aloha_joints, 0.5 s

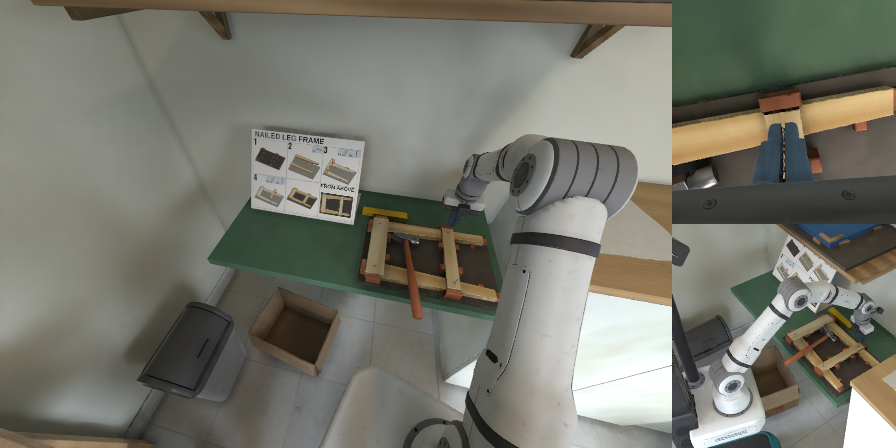R joints -11 42 84 0 50 0, 682 122 905, 7 1 -100, 19 -98 0, 2. Torso joints 477. Base. Head 29 47. Camera -7 189 1508, 60 33 -73, 49 -87 0
[-0.195, 0.741, 1.465, -0.005, 0.866, 0.007, 0.02, 0.477, 0.000, 0.000, 0.000, 0.507, 0.821]

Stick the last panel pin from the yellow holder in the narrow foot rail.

[-0.195, 0.765, 1.448, -0.001, 0.892, 0.005, 0.00, 0.477, 0.000, 0.000, 0.000, 0.509, 0.821]
